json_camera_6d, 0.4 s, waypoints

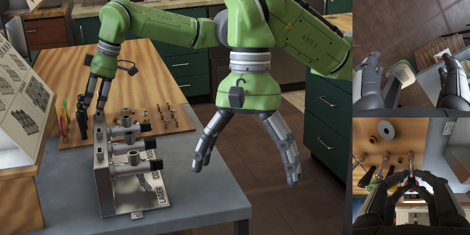R -227 -34 1173, -31 90 30, 18 36 -91, 7, tips 18 -11 147, 18 12 147, -18 7 147, -18 -7 147. L 108 77 668, 0 98 21, -92 -9 38, 126, tips 18 74 147, 18 -74 147, -18 -74 147, -18 74 147. Base. Camera 501, -7 -92 -38
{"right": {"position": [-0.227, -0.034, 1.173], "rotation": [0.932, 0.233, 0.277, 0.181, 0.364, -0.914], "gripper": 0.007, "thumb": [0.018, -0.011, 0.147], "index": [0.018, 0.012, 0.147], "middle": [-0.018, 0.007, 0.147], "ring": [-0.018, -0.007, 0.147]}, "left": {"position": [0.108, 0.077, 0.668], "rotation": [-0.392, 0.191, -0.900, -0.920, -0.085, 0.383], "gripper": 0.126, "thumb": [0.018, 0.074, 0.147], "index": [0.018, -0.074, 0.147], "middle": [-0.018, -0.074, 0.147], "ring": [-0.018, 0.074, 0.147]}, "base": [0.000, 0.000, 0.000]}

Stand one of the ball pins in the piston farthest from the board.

{"right": {"position": [-0.228, -0.039, 1.171], "rotation": [0.932, 0.234, 0.277, 0.181, 0.364, -0.914], "gripper": 0.000, "thumb": [0.018, 0.006, 0.140], "index": [0.018, -0.011, 0.137], "middle": [-0.018, -0.011, 0.137], "ring": [-0.018, 0.010, 0.136]}, "left": {"position": [0.108, 0.077, 0.668], "rotation": [-0.392, 0.190, -0.900, -0.920, -0.086, 0.383], "gripper": 0.126, "thumb": [0.018, 0.074, 0.147], "index": [0.018, -0.074, 0.147], "middle": [-0.018, -0.074, 0.147], "ring": [-0.018, 0.074, 0.147]}, "base": [0.000, 0.000, 0.000]}
